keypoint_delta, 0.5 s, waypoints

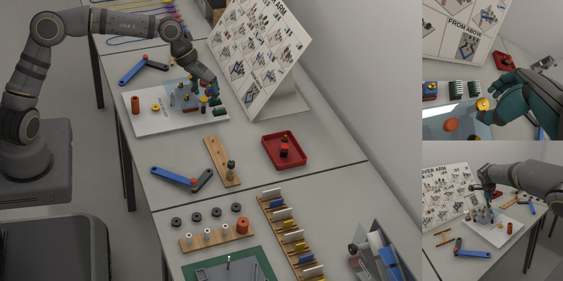R 21 1056 1243, 0 100 0, 86 0 -50, 36, tips 13 15 104, 18 64 106, 3 63 105. Camera 1134, 3 71 71, 100 -4 0

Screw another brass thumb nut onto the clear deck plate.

R500500501492500448508500550t500500500i500500500m500500500
